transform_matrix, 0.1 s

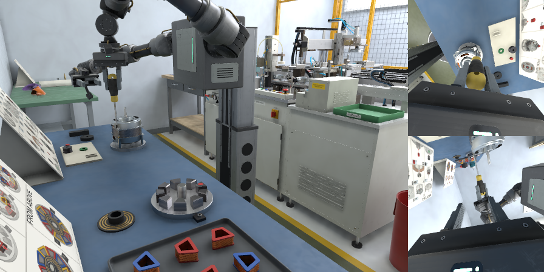R 505 -152 240, -17 98 -6, -98 -17 0, 55. L 446 67 250, 0 -1 -100, 91 -41 1, 33. Base. Camera 595 1175 390, -40 -87 -30, -91 42 -1
right matrix: 0.010 -0.985 -0.173 0.505 -0.063 -0.173 0.983 -0.152 -0.998 0.001 -0.064 0.240; gripper: 0.055
left matrix: 0.408 0.913 0.003 0.446 0.913 -0.408 -0.011 0.067 -0.009 0.007 -1.000 0.250; gripper: 0.033
base: 0.000 0.000 0.000

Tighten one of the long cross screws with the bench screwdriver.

right matrix: 0.010 -0.985 -0.173 0.506 -0.062 -0.174 0.983 -0.152 -0.998 0.001 -0.063 0.239
left matrix: 0.805 0.593 0.002 0.446 0.593 -0.805 -0.003 0.067 0.000 0.004 -1.000 0.248; gripper: 0.000
